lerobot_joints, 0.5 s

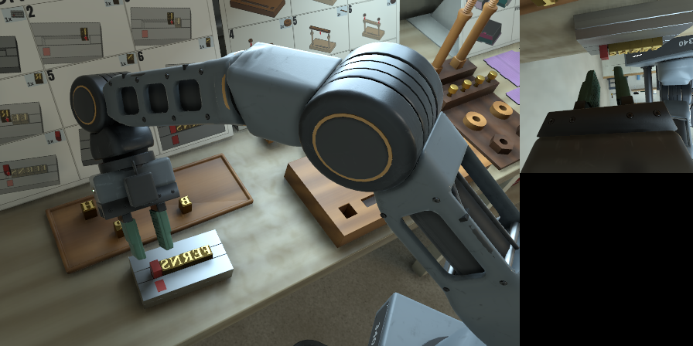R joints 7 50 74 24 99 25, 508 20 862, -58 47 -66, -61 -79 -3, 25. Torso joints 405. Camera 332 273 1389, 14 -63 -76, -91 -39 15
{"j1.pos": 7.1, "j2.pos": 49.8, "j3.pos": 74.0, "j4.pos": 23.9, "j5.pos": 99.0, "j6.pos": 24.6, "grip.pos": 27, "t1.pos": 405.0}

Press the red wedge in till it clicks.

{"j1.pos": 3.8, "j2.pos": 46.6, "j3.pos": 76.4, "j4.pos": 16.4, "j5.pos": 94.2, "j6.pos": 9.9, "grip.pos": 27, "t1.pos": 405.0}
